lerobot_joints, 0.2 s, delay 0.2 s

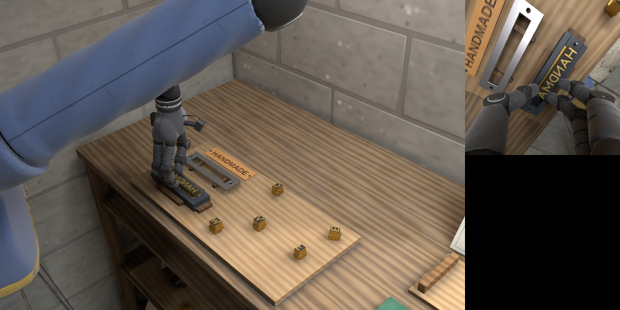R joints 115 16 -113 128 -63 13 -23, 520 28 66, -5 -1 -100, -74 -68 5, 24, tips 0 -18 177, 15 38 178, -15 18 179. Torso joints 580. Camera 226 -997 829, 33 75 -57, 90 -44 -6
{"j1.pos": 115.2, "j2.pos": 15.7, "j3.pos": -112.8, "j4.pos": 127.9, "j5.pos": -63.1, "j6.pos": 12.7, "j7.pos": -22.9, "grip.pos": 16, "thumb_x.pos": 0.0, "thumb_y.pos": -18.1, "thumb_z.pos": 176.9, "index_x.pos": 15.2, "index_y.pos": 38.1, "index_z.pos": 178.4, "middle_x.pos": -15.2, "middle_y.pos": 18.3, "middle_z.pos": 179.3, "t1.pos": 580.0}

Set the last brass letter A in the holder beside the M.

{"j1.pos": 116.6, "j2.pos": 16.5, "j3.pos": -111.7, "j4.pos": 127.9, "j5.pos": -63.8, "j6.pos": 14.9, "j7.pos": -23.3, "grip.pos": 17, "thumb_x.pos": 0.0, "thumb_y.pos": -20.9, "thumb_z.pos": 176.9, "index_x.pos": 15.2, "index_y.pos": 34.0, "index_z.pos": 178.4, "middle_x.pos": -15.2, "middle_y.pos": 19.5, "middle_z.pos": 179.2, "t1.pos": 580.0}
